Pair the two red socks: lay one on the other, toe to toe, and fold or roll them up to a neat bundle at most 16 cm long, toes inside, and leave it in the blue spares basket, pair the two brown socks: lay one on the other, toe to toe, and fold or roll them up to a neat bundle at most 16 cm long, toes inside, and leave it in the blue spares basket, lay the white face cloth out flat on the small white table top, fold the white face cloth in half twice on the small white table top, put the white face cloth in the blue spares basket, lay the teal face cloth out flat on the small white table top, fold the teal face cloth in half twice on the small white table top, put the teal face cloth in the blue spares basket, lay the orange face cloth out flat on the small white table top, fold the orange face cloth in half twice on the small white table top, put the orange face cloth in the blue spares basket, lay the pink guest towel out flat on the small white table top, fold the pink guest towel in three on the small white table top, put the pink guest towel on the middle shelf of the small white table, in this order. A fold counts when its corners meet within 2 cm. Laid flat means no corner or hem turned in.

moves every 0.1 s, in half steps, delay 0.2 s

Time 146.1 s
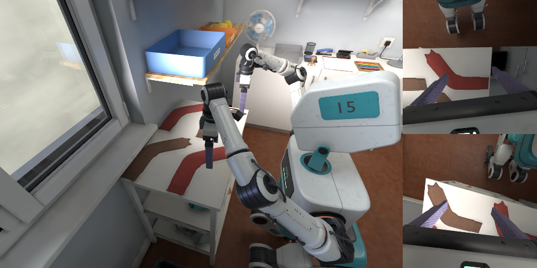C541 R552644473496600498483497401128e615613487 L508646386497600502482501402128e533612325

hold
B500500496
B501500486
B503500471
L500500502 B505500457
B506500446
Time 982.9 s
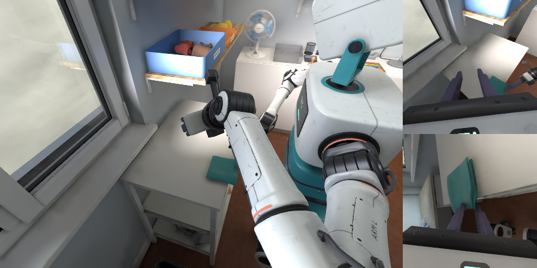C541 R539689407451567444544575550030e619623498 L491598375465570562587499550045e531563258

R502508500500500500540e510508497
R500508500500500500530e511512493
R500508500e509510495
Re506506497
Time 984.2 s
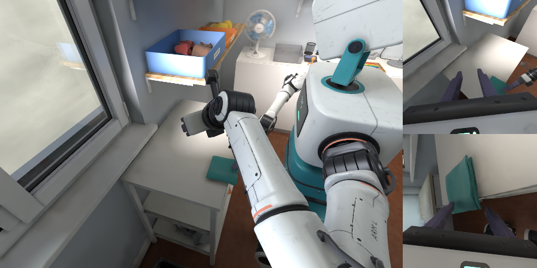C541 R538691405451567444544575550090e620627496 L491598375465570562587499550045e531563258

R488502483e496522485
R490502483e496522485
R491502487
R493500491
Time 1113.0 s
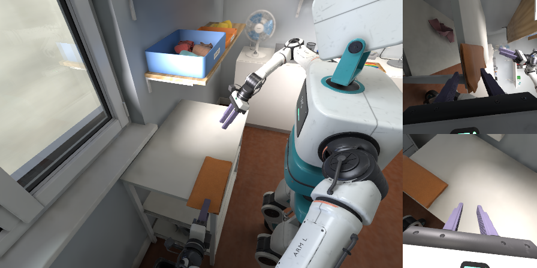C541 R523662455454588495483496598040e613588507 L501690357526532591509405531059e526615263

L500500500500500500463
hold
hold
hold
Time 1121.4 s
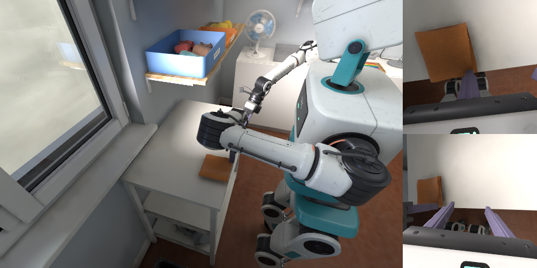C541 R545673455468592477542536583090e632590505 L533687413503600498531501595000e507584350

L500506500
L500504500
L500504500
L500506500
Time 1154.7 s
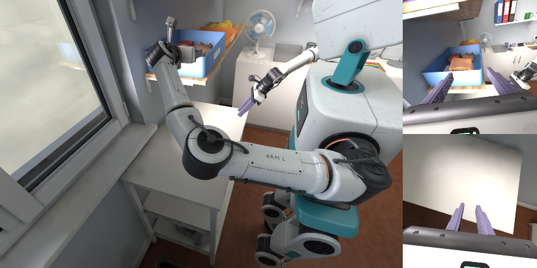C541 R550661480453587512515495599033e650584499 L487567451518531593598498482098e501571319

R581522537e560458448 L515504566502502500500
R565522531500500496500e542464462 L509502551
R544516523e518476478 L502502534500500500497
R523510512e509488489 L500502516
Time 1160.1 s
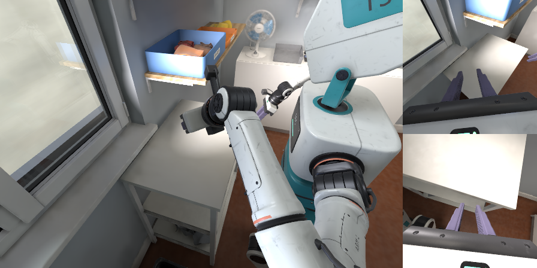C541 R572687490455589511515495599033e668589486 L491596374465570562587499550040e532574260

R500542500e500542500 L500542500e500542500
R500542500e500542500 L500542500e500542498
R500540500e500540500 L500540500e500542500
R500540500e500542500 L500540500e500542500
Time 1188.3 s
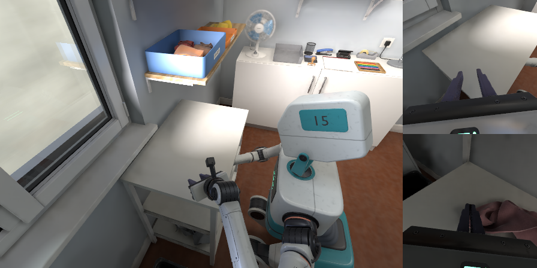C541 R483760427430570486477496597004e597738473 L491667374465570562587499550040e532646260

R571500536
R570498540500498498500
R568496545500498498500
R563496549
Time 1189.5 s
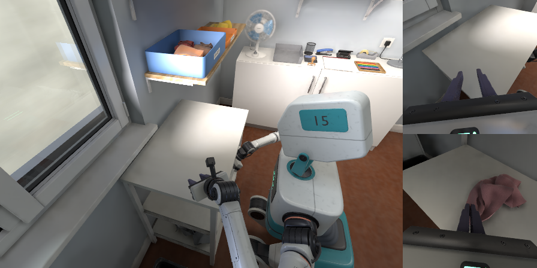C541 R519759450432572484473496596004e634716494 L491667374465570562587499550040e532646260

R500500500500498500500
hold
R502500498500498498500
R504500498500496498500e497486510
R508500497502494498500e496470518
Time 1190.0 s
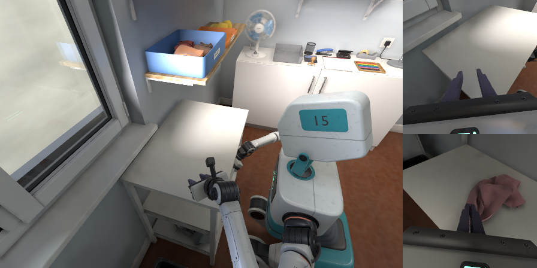C541 R519759450432572483472496596004e634715495 L491667374465570562586499550040e532646260

R514502500502492496500e495456524
R522502504501490494500e497444526
R529504511501490492500e501432526
R536506520503492492500e507422525
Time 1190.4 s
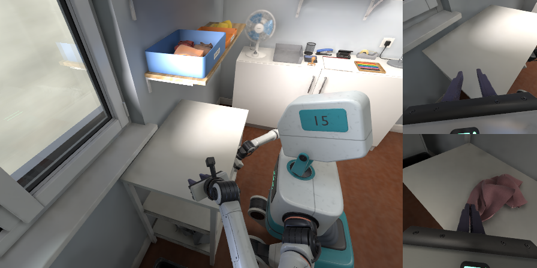C541 R521759450435573482469496595004e633710498 L491667374465570562587499550040e532646260

R543508533503496492500e514412522
R551508546503500490500e523408514
R558506559503504490500e533406508
R565504569503508490500e539408496
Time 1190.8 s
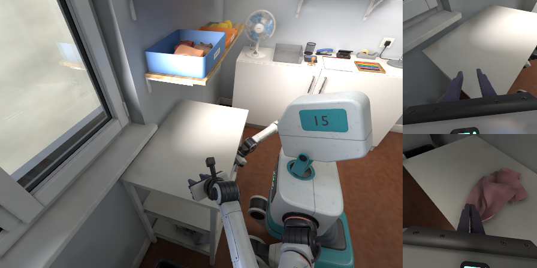C541 R530761455440578480464496593004e636688504 L491668374465570562586499550040e532646260

R570500576503514488500e550416487
R576494579503522488500e557426476
R580492577503528490500e562438466
R583496569503530488500e564450463
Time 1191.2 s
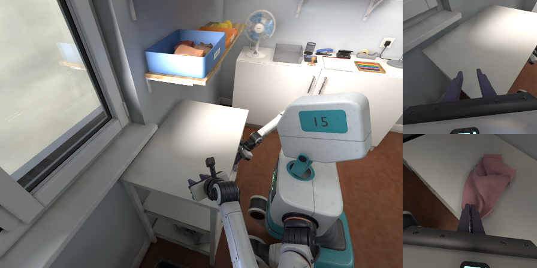C541 R542761469445582485470497595004e643673502 L491667374465570562587499550040e532646260

R576492558503532488500e561464460
R568492545501530490500e559480460
R559494532501528492500e550490463
R546494525501524494500e539496470
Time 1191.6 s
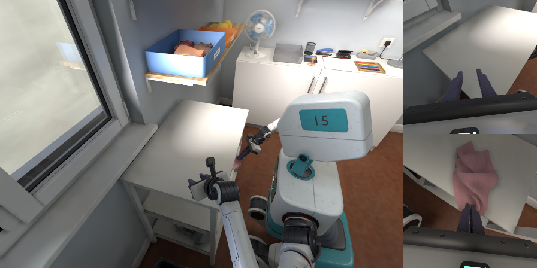C541 R560759484449586499491496600004e657661494 L491667374465570562587499550040e532646260

R535498516499520494500e531502477
R525500511498516496500e524504482
R515498506500510498500
R508498503500504498500
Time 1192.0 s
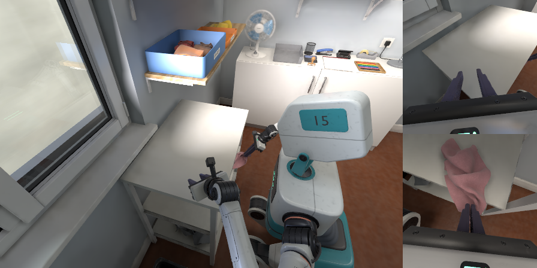C541 R570758489454589508509496599004e666660487 L491667374465570562587499550040e532646260

R502500500500502498500
hold
R500500500
hold
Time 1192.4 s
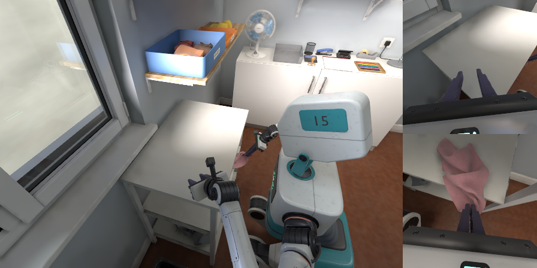C541 R572758490456589510514496599004e668660485 L491667374465570562586499550040e532646260

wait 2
R500496500 L500496500
R500490500e502492498 L500490500e500492500
R500484500e502484500 L500484500e500484498
R500478502e500476500 L500478500e500476498
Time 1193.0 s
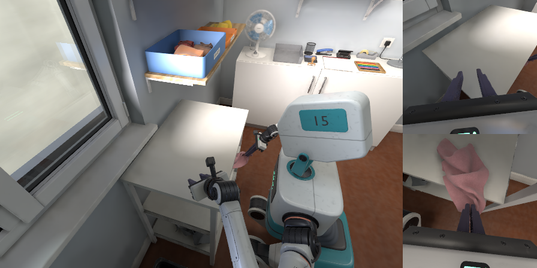C541 R572757490456589510514496599004e668660485 L491667374465570562587499550040e532646260

R500472502e500470500 L500472500e500470498
R500464500e502464500 L502464500e500464500
R500458500e502460498 L500458500e500460500
R500454500e502456496 L500454500e500460502
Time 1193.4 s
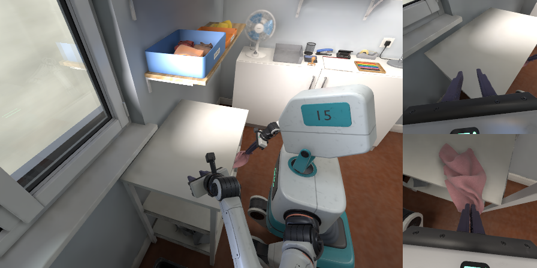C541 R572752490456589510514496599004e668655485 L491661374465570562587499550040e532641260

R500456500e502458496 L500456500e500462502
R500462500e502464498 L500462500e500464500
R500464500e502466498 L500466500e500464498
R500464500e502464500 L500464500e500464498
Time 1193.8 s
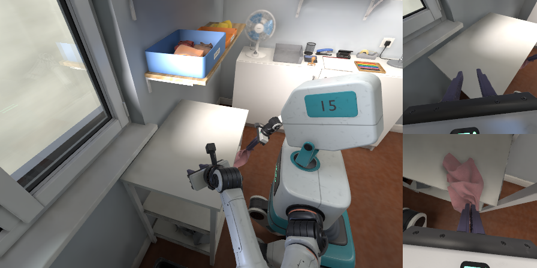C541 R572741490456589510514496599004e669644485 L491650374465570562587499550040e532630261

R500462500e500462500 L500462500e500464500
R500464500e500462500 L500464500e500466500
R500466500e502466500 L500466500e500466500
R500464500e502466500 L500466500e500464498
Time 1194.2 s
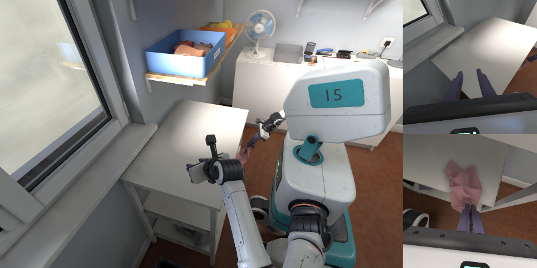C541 R572733490456589510514496599004e669636485 L491642374465570562587499550040e532622261

R500460500e502460500 L500462500e500462498
R500462500e500460500 L500462500e500462498
R500464500e500462500 L500462500e500462500
R500464500e500462500 L500462500e500464500
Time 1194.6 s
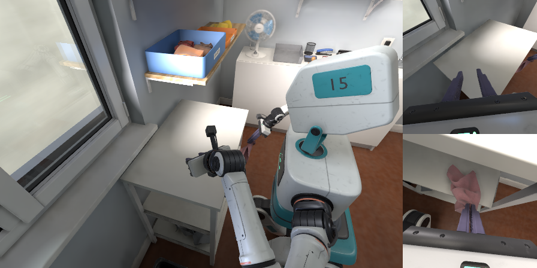C541 R572724490456589510514496599004e669628485 L491634374465570562587499550040e532613261

R500464500e500464500 L500466500e500466498
R500464500e502464500 L500466500e500464498
R500462500e502464500 L500464500e500462498
R500458500e502460498 L500458500e500460500
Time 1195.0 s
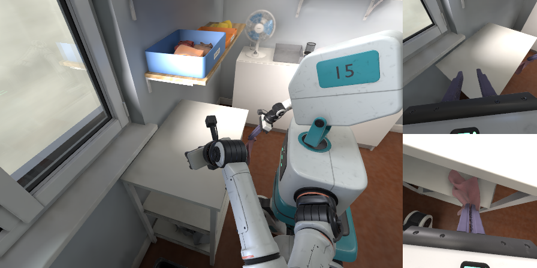C541 R572717490456589510514496599004e669621485 L491627374465570562587499550040e532608261

R500462500e500460500 L500462500e500462500
R500464500e500462500 L500462500e500462500
R500462500e502462500 L500462500e500462500
R500462500e502462498 L500462500e500462498
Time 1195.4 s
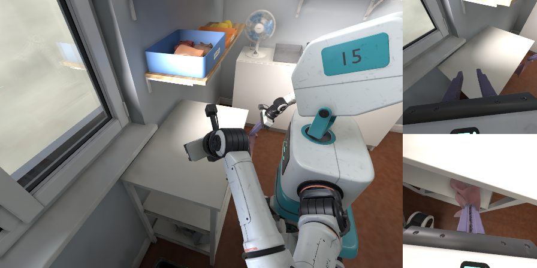C541 R572709490456589510514496599004e669613485 L491618374465570562587499550040e532599261

R500462500e502462498 L500462500e500464500
R500466500e500464500 L500466500e500466500
R500464500e502464500 L500466500e500466498
R500462500e502464500 L500464500e500464498
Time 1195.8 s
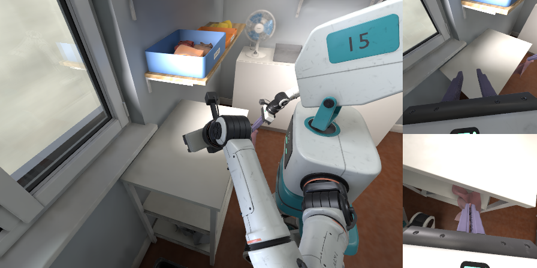C541 R572701490456589510514496599004e669605485 L491610374465570562587499550040e532591261

R500462502e500462500 L500462500e500462498
R500464502e500462500 L500464500e500462498
R500462500e502462498 L500462500e500462500
R500462500e502462498 L500462500e500464500
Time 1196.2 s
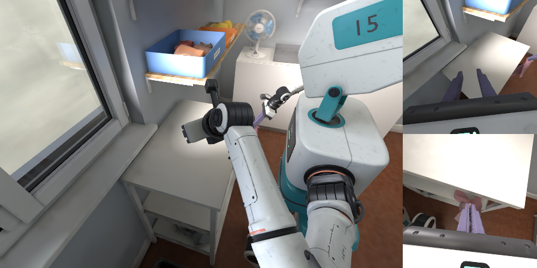C541 R572692490456589510514496599004e669597485 L491602374465570562587499550040e532583261

R500464500e502464500 L500464500e500464500
R500464500e502462500 L500464500e500462498
R500462500e500460500 L500462500e500462498
R500462500e500462500 L500462500e500464500
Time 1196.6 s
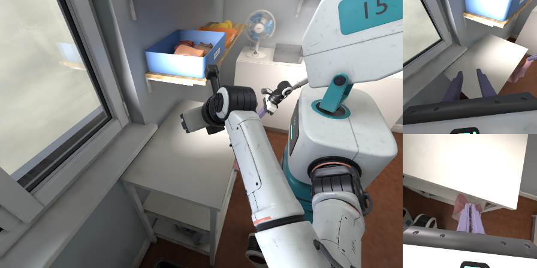C541 R572684490456589510514496599004e669589485 L491594374465570562587499550040e532574261

R500464500e502464498 L500464500e500464500
R500466500e502466500 L500466500e500464498
R500462500e502462500 L500464500e500462498
R500458500e500458498 L500460500e500460500
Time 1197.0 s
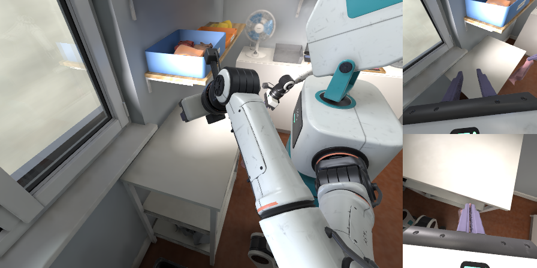C541 R572676490456589510514496599004e669580485 L491586374465570562587499550040e532566261

R500462500e500460498 L500462500e500462500
R500466500e500466500 L500464500e500466500
R500468500e502468500 L500468500e498468498
R500472500e500468502 L498472500e500466498
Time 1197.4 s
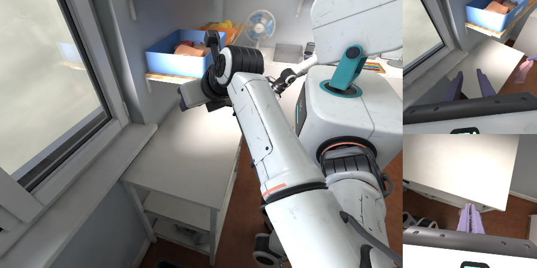C541 R572668490456589510514496599004e669572485 L491577374465570562586499550040e532558261

R500478500e498472504 L500478500e500470496
R502484500e500480502 L500484500e500480498
R500490502e502492500 L500490500
Re500498500
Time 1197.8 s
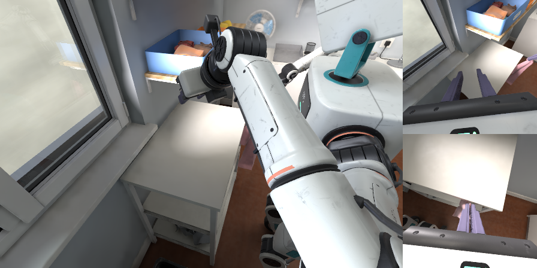C541 R572662490456589510514496599004e668565485 L491572374465570562587499550040e532551260

hold
hold
hold
hold
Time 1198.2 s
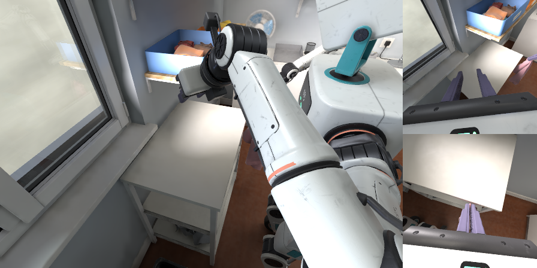C541 R572662490456589510514496599004e668564486 L491571374465570562586499550040e532549260

hold
L500500500
R492494501 L500502500
R474482503502500502500 L500506498500498502500
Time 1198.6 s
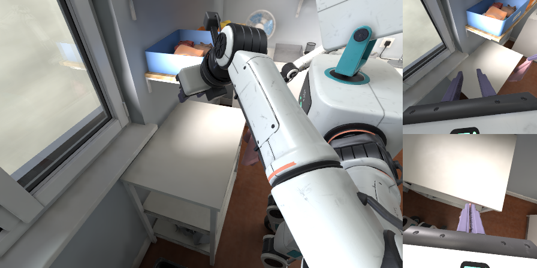C541 R572662490456589510514496599004e668564485 L491571374465570562586499550040e532549260

R451468505502498504500 L498510496
R435456503500498504500 L499512494
R427446502500498504500 L499516494
R428440500501498506500 L501518492
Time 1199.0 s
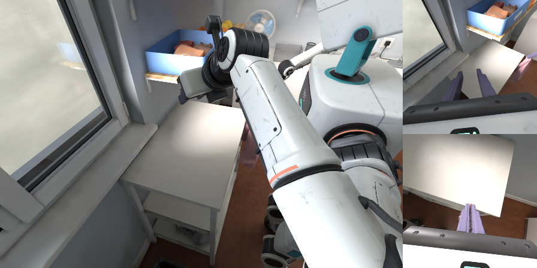C541 R565657491454588510513496599004e666566488 L491573374463569562586500551040e533550260

R432434495501498508500 L501522492
R441428488501496508500 L501524490
R446426480501496508500 L501526490502502500500
R448426474501498510500 L501528490
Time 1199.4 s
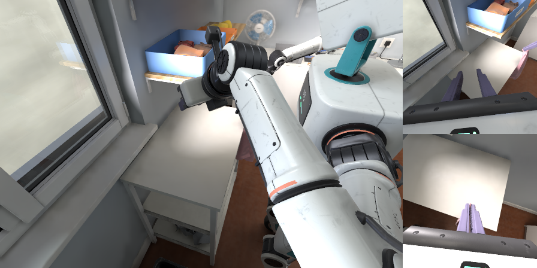C541 R550643490450586509511496599004e659571494 L491577372463569562586500551040e533553258

R453426471501498510500 L501528490502502502500
R457426467501498510500 L499528490504502502500
R460428463501498508500 L499528490
R461428456501498508500 L499530490504502500500
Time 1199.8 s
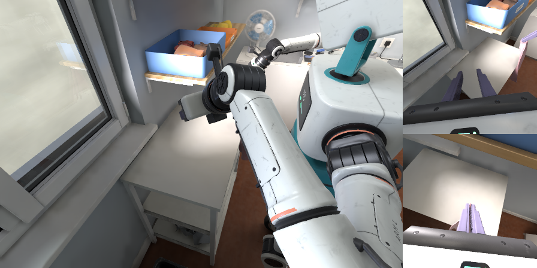C541 R539627485444583509510496599004e653574498 L491583370463568564587500550040e534558255

R463426454501498510500 L501530492504502502500
R465424454501500508500 L499528492504502502500
R467422454499500508500 L501528492
R462422456499500508500 L501530494504502502500
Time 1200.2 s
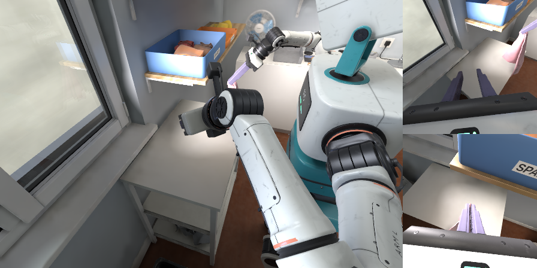C541 R531610475439579509509495600004e642578503 L491590368463566566587500548040e537565251

R462424458501500506500e402492510 L502530496e511516493
R464426456501502506500 L501528494504502502500
R466426456501504506500 L501526492
R466428458501504506500 L501528492504500500500
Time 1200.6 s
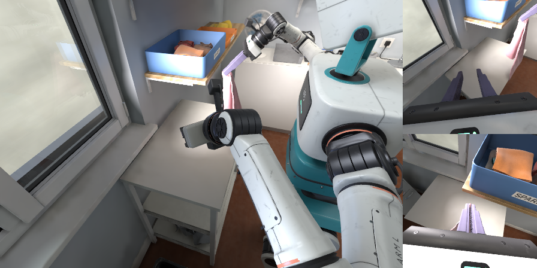C541 R522591464435575510510496599004e616579507 L491597367463563569588500547040e540571248

R466428458499504506500 L499528492504500500500
R466430458500506504500 L499528494504502502500
R469430454502508504500e417446465 L498528496504502502500
R469430448501508506500e438430461 L498528496504502502500
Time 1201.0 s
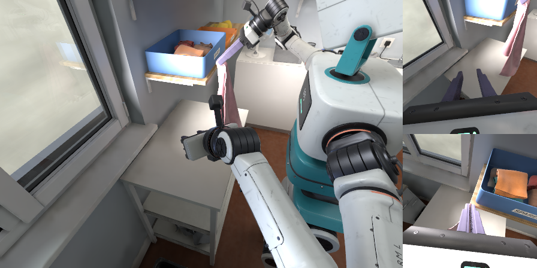C541 R516577456433573511512496599004e599574505 L491602365463561570588500547040e542575246

R469430448501508506500e456420459 L500530498504502502500
R469430454502508504500e464420456 L502530498504502502500
R468430458500508504500e479420455 L502532498506502503500
R471428455499508506500e481424450 L500532496
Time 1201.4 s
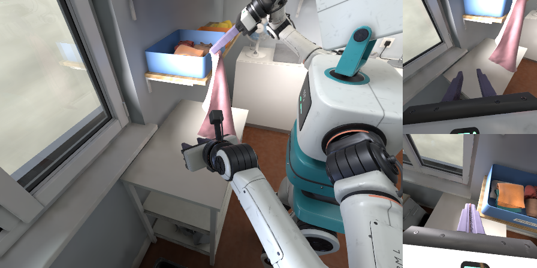C541 R509562445431571516519495598004e584559496 L491609365463558573589500545040e545579245

R473428453501508506500e486424444 L502534496504502502500
R470430457502508504500e484432440 L504534500506502503500
R466428460502508504500e486438438 L504538502506502503500
R464428462501510506500e493438433 L502540502506504503500
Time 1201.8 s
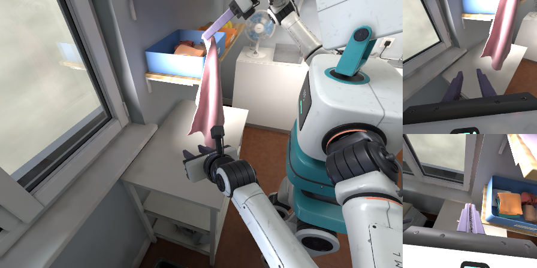C541 R502546436431569521525495597004e579542484 L491616364463555575590500544040e548582244

R465434466501510506500e491450435 L502536500506504503500
R473450471500508504500e488468446 L504528500
R484470482 L502520500502500500500
R493486493 L502510500502500500500
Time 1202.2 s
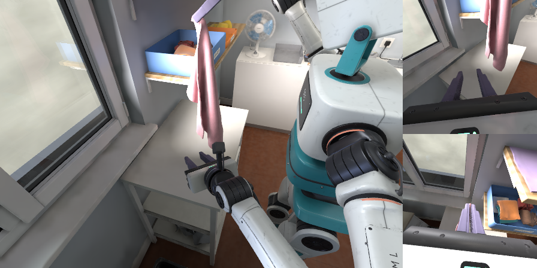C541 R494532428431567526532495595004e576528470 L492624364464551578591500542040e549584243

hold
hold
hold
hold
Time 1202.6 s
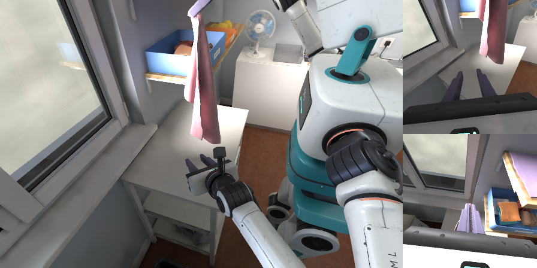C541 R493529426431567527533496594004e575526465 L493626364464550579591499542040e550584243

hold
hold
hold
hold
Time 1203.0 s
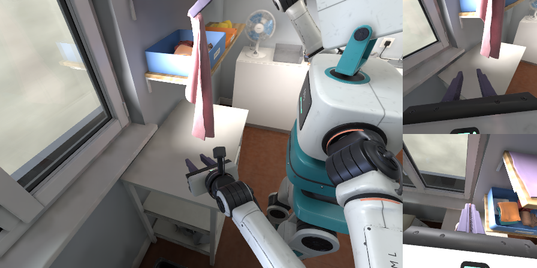C541 R493529426431567527533496594004e575526465 L493626364464550579591499542040e550584243

hold
hold
hold
hold
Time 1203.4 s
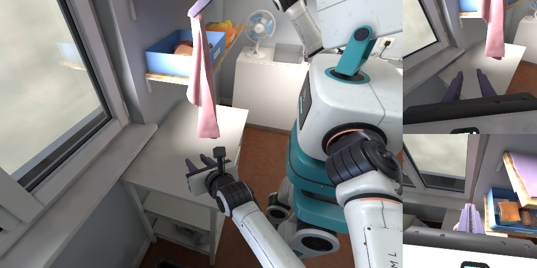C541 R493529426431567527533496594004e575526465 L492626364464550579591499542040e550584243

hold
hold
hold
hold
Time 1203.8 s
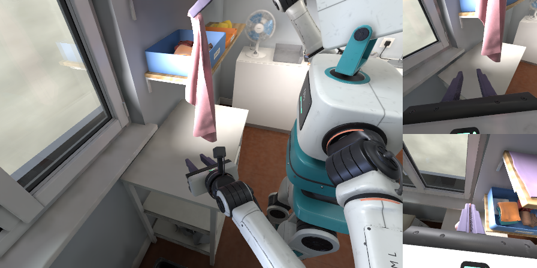C541 R493529426431567527533496594004e575526465 L492626364464550579591499542040e550584243

hold
hold
hold
hold
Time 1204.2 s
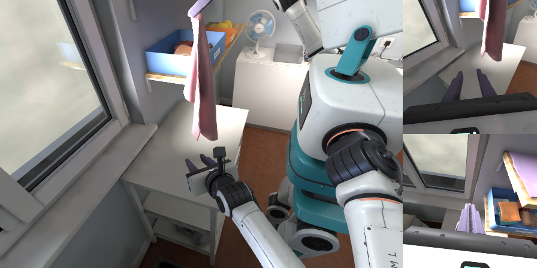C541 R493529426431567527533496594004e575526465 L492626364464550579591499542040e550584243

hold
hold
hold
hold
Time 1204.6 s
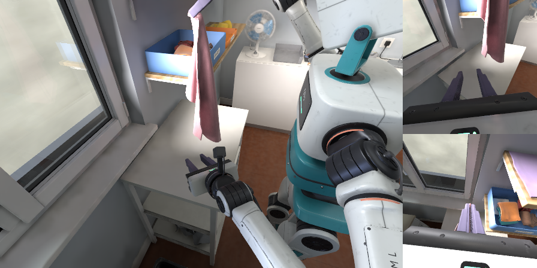C541 R493529426431567527533496594004e575526465 L493626364464550579591499542040e550584243

hold
hold
hold
hold
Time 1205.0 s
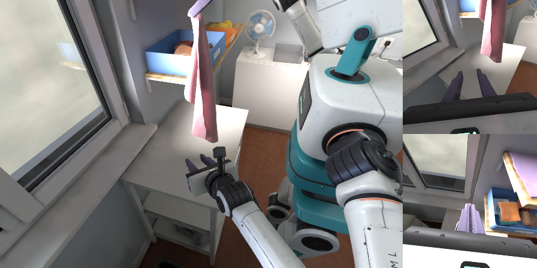C541 R493529426431567527533496594004e575526465 L492626364464550579591499542040e550584243

hold
hold
hold
hold
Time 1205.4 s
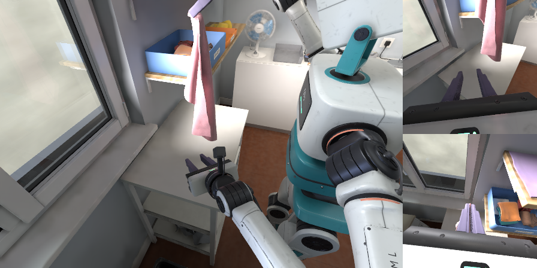C541 R493529426431567527533496594004e575526465 L492626364464550579591499542040e550584243

hold
hold
hold
hold
